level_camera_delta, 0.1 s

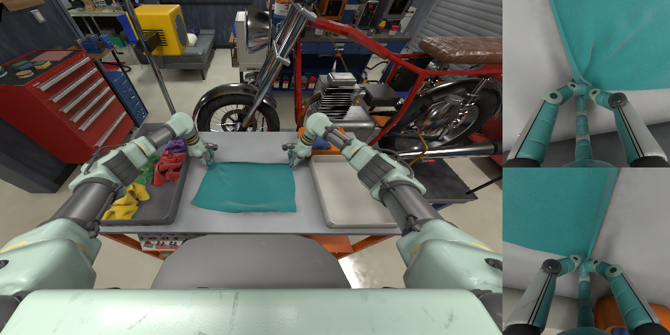R 195 627 512, -23 97 0, 24 5 97, 0, tips 0 -10 148, -5 5 144, -7 0 147. L -207 626 512, 22 97 0, 24 -5 -97, 3, tips 0 6 147, 11 -1 146, -3 -12 146. Base. Head 0 52. Camera 1532, 0 79 61, 100 0 0

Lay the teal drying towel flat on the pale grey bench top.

R500504505498511494548t500535475i474477467m539481462 L498503506498489505520t500477485i471512479m522522480 B500500500
